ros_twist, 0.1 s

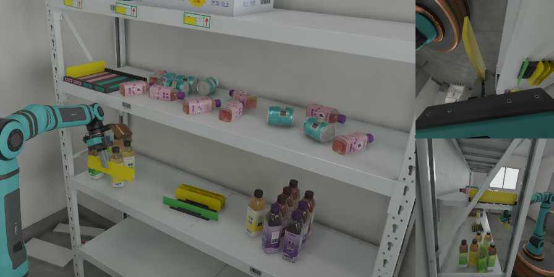R 604 -12 235, -24 -45 -86, 97 -5 -25, 3. Base. Camera -661 -961 1043, 85 33 -40, 38 -92 5

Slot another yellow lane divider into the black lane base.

twist: {linear: {x: -0.025, y: 0.089, z: 0.229}, angular: {x: 0.01, y: -0.14, z: 0.11}}
gripper: {position: 0.000}
cmd_vel: {linear: {x: 0.000, y: 0.000}, angular: {z: 0.00}}
